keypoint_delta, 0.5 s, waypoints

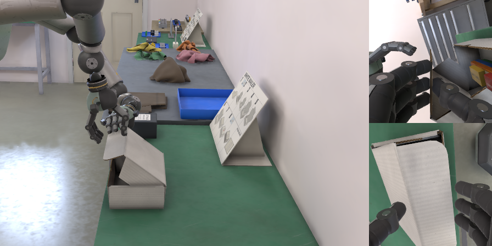R -205 545 1357, 23 97 3, -97 23 1, 60, tips 0 -40 145, 23 38 146, 0 38 146, -23 38 146. L -206 594 1507, -10 7 -99, 39 92 2, 0, tips 0 9 144, 23 -8 147, 0 -6 146, -23 -5 146. Base. Camera 758, 1 35 94, 100 -4 0

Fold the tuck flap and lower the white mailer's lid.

R517534525499499500508499488t500500500i500500500m500500500r500500500 L502502501508509500499504499t500478487i500517492m500511495r500511495 B500500500
